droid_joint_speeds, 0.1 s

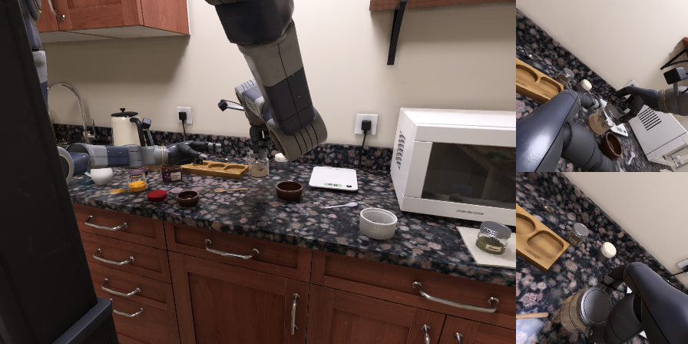R joints 7 40 -47 67 4 -67 40, 613 -51 141, 1 -2 -100, 100 0 1, 51, tips 14 10 125, 23 78 125, 6 76 124, -10 43 56, -22 42 51. L joints 46 3 -36 71 97 -58 -20, 494 73 162, 9 -99 -9, -100 -9 0, 96, tips 15 9 124, 24 -102 126, 6 -103 125, -10 -40 66, -21 -39 60. Torso joints 825. Base. Camera -262 -352 409, 88 31 -35, 33 -94 -1

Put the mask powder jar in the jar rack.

[0.01, 0.00, 0.01, -0.01, 0.01, 0.01, -0.02, 0.63, 0.000, 0.000, 0.000, 0.000, 0.000, 0.000, 0.000, 0.000, 0.000, 0.000, 0.000, 0.000, 0.000, 0.000, 0.000, 0.00, 0.00, 0.00, 0.00, 0.00, 0.00, 0.00, 0.00, 0.000, 0.000, 0.000, 0.000, 0.000, 0.000, 0.000, 0.000, 0.000, 0.000, 0.000, 0.000, 0.000, 0.000, 0.000, 0.000, 0.000, 0.000, 0.00]
